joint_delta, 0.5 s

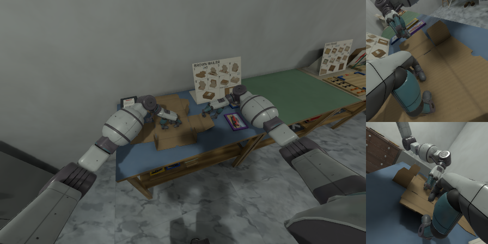R joints 57 42 -28 69 112 -87 -87, 713 -312 43, -1 44 -90, 1 90 44, 24, tips 24 27 133, 25 89 135, 8 55 93. L joints 67 19 -51 81 72 -73 -49, 716 -59 -1, 0 0 -100, 0 100 0, 17, tips 24 -31 131, 26 -83 132, 9 -54 89. Torso joints 485. Base. Head -13 48. Camera 187 -19 646, 65 -15 -75, -23 -97 0

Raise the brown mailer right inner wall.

R505497495536513515532495t500505499m500500500 L497499499493499504494505t500502502i499496503m500500501 B500500500 E500500
